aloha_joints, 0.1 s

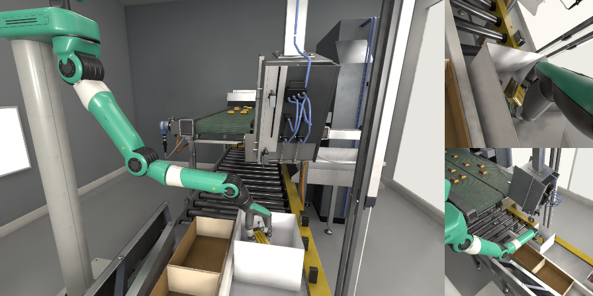R joints 1 27 58 12 -50 -50, 784 20 111, 14 -27 -95, 79 61 -6, 26, tips 21 26 153, 22 91 154, 9 55 79. Camera 776 -721 669, -19 95 -24, 98 20 0
[0.015, 0.470, 1.020, 0.214, -0.872, -0.870, 0.22, 0.021, 0.026, 0.153, 0.022, 0.091, 0.154, 0.009, 0.055, 0.079]

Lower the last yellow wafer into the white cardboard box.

[0.004, 0.505, 0.897, 0.178, -0.828, -0.818, 0.09, 0.022, 0.043, 0.150, 0.024, 0.073, 0.151, 0.009, 0.055, 0.078]
